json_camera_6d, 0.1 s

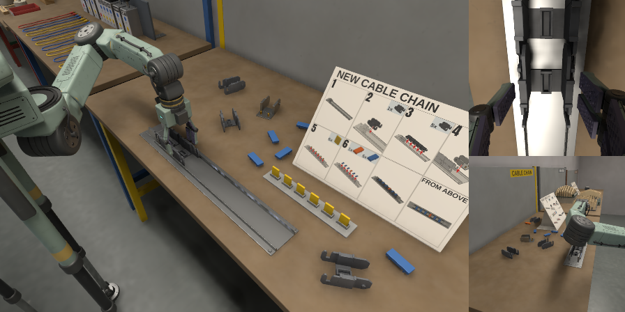R -164 -39 928, 4 73 68, 75 -47 47, 70. Base. Camera 643, -4 -74 -67
{"arm": {"position": [-0.164, -0.039, 0.928], "rotation": [-0.663, -0.488, 0.568, 0.748, -0.471, 0.468], "gripper": 0.070}, "base": [0.000, 0.000, 0.000]}

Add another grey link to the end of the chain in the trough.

{"arm": {"position": [-0.160, -0.063, 0.924], "rotation": [-0.692, -0.469, 0.549, 0.721, -0.490, 0.489], "gripper": 0.070}, "base": [0.000, 0.000, 0.000]}
